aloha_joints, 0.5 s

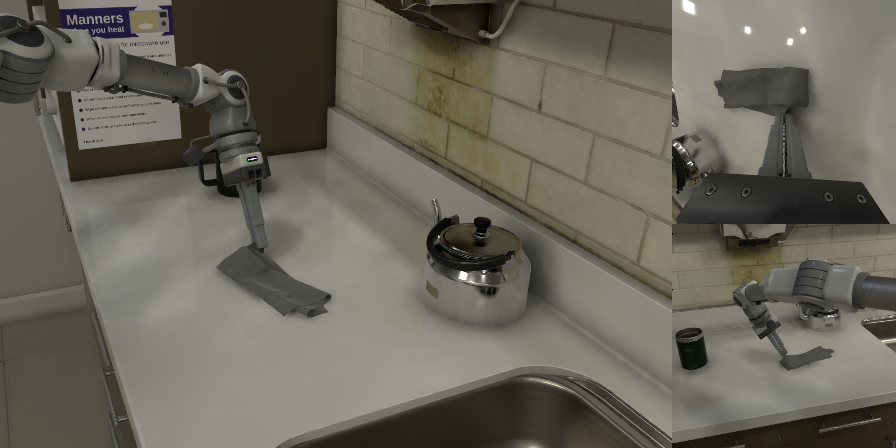R joints -51 86 -55 41 32 77 14, 589 270 36, 6 -45 -89, -16 88 -45, 2. Torso joints 433. Camera 261 -681 529, 40 82 -42, 90 -43 2
[-0.884, 1.510, -0.953, 0.716, 0.561, 1.337, 0.248, 0.02, 0.433]

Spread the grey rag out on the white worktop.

[-0.886, 1.509, -0.921, 0.754, 0.581, 1.265, 0.204, 0.05, 0.433]
